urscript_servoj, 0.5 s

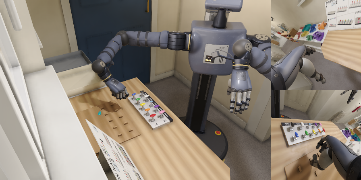R joints 107 99 -113 90 125 -82 -89, 353 -511 88, 0 1 -100, 25 97 1, 12, tips 18 28 107, 18 66 108, 6 44 74, -10 41 65, -21 39 59. L joints 82 15 -55 105 49 -115 67, 527 24 276, 0 0 -100, -100 0 0, 96, tips 15 12 123, 21 -106 124, 4 -106 125, -13 -107 122, -28 -104 102. Torso joints 633. Base. Camera 1306 -228 873, -79 -16 -59, -18 98 -2
servoj([1.8689, 1.7288, -1.9722, 1.5761, 2.1815, -1.4234, -1.5494]) # right
rq_move(223) # right
set_thumb([0.018, 0.028, 0.107]) # right
set_index([0.018, 0.066, 0.108]) # right
set_middle([0.006, 0.044, 0.074]) # right
set_ring([-0.010, 0.041, 0.065]) # right
set_little([-0.021, 0.039, 0.059]) # right
servoj([1.4315, 0.2668, -0.9618, 1.8330, 0.8573, -2.0039, 1.1610]) # left
rq_move(0) # left
set_thumb([0.015, 0.012, 0.123]) # left
set_index([0.021, -0.106, 0.124]) # left
set_middle([0.004, -0.106, 0.125]) # left
set_ring([-0.013, -0.107, 0.122]) # left
set_little([-0.028, -0.104, 0.102]) # left
set_torso([0.633])
set_base([0.000, 0.000, 0.0000])

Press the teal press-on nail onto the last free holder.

servoj([1.6883, 1.2851, -2.0287, 0.7925, 2.3451, -1.7570, -2.2335]) # right
set_thumb([0.018, 0.028, 0.108]) # right
set_middle([0.006, 0.043, 0.075]) # right
set_ring([-0.010, 0.040, 0.066]) # right
set_little([-0.021, 0.040, 0.059]) # right
servoj([1.4319, 0.2664, -0.9613, 1.8327, 0.8585, -2.0051, 1.1610]) # left
set_base([0.000, 0.000, 0.0001])
